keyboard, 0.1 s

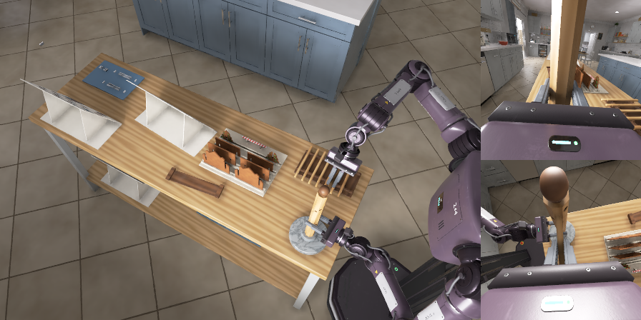R 308 1132 629, -27 89 -37, -81 0 59, 11. L 257 1333 578, -82 -1 57, 57 -1 82, 38. Base. Camera 2375, -2 84 54, 100 2 0

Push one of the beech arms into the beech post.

R> a1 s2 x11 L> d2 f1 w3 x10
